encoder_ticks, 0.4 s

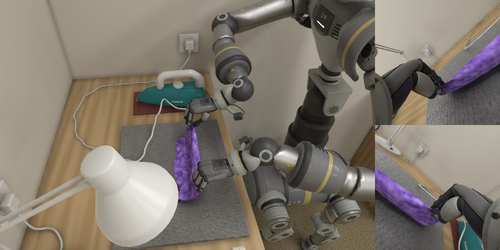R joints 77 6 -101 97 12 -89 101, 551 117 998, 39 0 -92, 92 1 39, 0, tips 12 30 103, 18 39 104, 3 37 105, -11 38 102, -24 40 92. L joints 7 52 -10 114 22 -46 35, 554 332 987, 39 0 -92, -92 0 -39, 0, tips 13 -28 104, 18 -39 104, 4 -36 105, -11 -38 102, -23 -40 92. Torso joints 307. Camera 642 781 1633, -9 -72 -69, -99 12 1
2926,2111,898,3151,2185,1038,3194,0,12,30,103,18,39,104,3,37,105,-11,38,102,-24,40,92,2123,2643,1929,3344,2300,1524,2451,0,13,-28,104,18,-39,104,4,-36,105,-11,-38,102,-23,-40,92,307

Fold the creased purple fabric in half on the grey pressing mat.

2919,2113,889,3160,2167,1034,3202,0,16,52,94,16,25,97,5,32,101,-11,38,102,-24,40,92,2086,2645,1948,3360,2282,1538,2462,0,15,-51,94,16,-25,97,4,-32,101,-11,-38,102,-23,-41,92,307
